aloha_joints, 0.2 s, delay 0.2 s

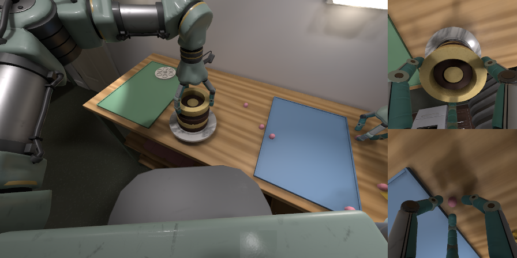R joints 94 80 -103 58 -114 98 -53, 377 -709 33, 0 0 -100, -100 0 0, 42, tips 0 -29 146, 25 14 147, -25 15 147. L joints 107 10 -97 90 -107 104 -59, 477 -20 162, 0 0 -100, -26 -96 0, 118, tips 0 68 148, 58 -33 148, -57 -33 148. Torso joints 305. Base. Camera 98 -7 510, 58 -3 -81, -5 -100 0
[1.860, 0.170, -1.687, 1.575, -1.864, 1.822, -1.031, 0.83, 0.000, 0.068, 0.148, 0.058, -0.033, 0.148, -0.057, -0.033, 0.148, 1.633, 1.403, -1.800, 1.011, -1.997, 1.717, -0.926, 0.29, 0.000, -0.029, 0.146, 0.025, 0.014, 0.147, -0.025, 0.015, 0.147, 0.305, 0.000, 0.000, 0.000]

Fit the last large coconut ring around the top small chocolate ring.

[1.840, 0.173, -1.693, 1.587, -1.877, 1.806, -1.015, 0.72, 0.000, 0.053, 0.149, 0.037, -0.021, 0.149, -0.037, -0.023, 0.149, 1.633, 1.403, -1.800, 1.011, -1.997, 1.717, -0.926, 0.30, 0.000, -0.029, 0.146, 0.025, 0.014, 0.147, -0.025, 0.015, 0.146, 0.305, 0.000, 0.000, 0.000]
